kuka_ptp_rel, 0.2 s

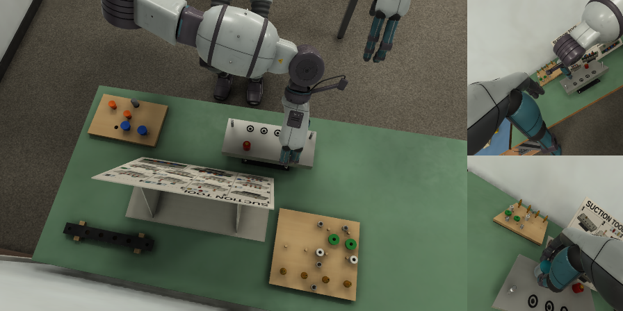R joints 142 -4 -102 86 68 -82 98, 744 299 909, 2 0 -100, 100 -9 2, 26, tips 21 35 153, 33 82 155, 9 81 154. L joints 36 81 47 132 91 -102 36, 481 444 1109, 0 0 -100, -100 0 0, 119, tips 21 14 152, 30 -130 154, 6 -130 154. Torso joints 279. Base. Camera 1112 233 1772, -35 -10 -93, -19 98 -3

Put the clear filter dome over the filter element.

R: PTP_REL {A1 -2.93, A2 -1.79, A3 2.71, A4 -2.84, A5 -1.33, A6 -7.31, A7 4.62}
R: GRIP(11.2)
L: PTP_REL {A1 -0.19, A2 -0.41, A3 -0.08, A4 0.21, A5 -0.31, A6 -0.06, A7 -0.09}
SET_torso({t1 3.0})
